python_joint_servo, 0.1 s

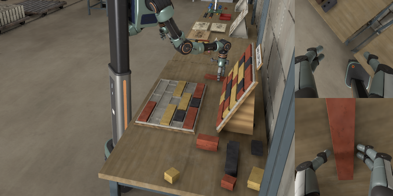R joints 26 0 63 0 -89 -43, 553 -237 881, 0 0 -100, 73 68 0, 65, tips 0 -42 145, 12 40 146, -12 41 146. L joints -17 9 132 -1 -92 102, 400 291 1010, 39 14 -91, 16 -98 -8, 102, tips 0 60 146, 12 -59 147, -12 -59 147. Torso joints 879. Base. Camera -701 -1860 1791, 35 81 -48, 92 -39 0
right.servo_j([0.452, -0.001, 1.098, -0.001, -1.551, -0.747])
right.gripper.move(0.065)
right.move_thumb(0.000, -0.042, 0.145)
right.move_index(0.012, 0.040, 0.146)
right.move_middle(-0.012, 0.041, 0.146)
left.servo_j([-0.290, 0.157, 2.305, -0.018, -1.611, 1.783])
left.gripper.move(0.102)
left.move_thumb(0.000, 0.060, 0.146)
left.move_index(0.012, -0.059, 0.147)
left.move_middle(-0.012, -0.059, 0.147)
torso.move(0.879)
base.move(0.000, 0.000, 0.000)

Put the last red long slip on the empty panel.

right.servo_j([0.452, -0.001, 1.094, -0.001, -1.547, -0.747])
right.gripper.move(0.066)
right.move_index(0.012, 0.041, 0.146)
right.move_middle(-0.012, 0.041, 0.147)
left.move_thumb(0.000, 0.059, 0.145)
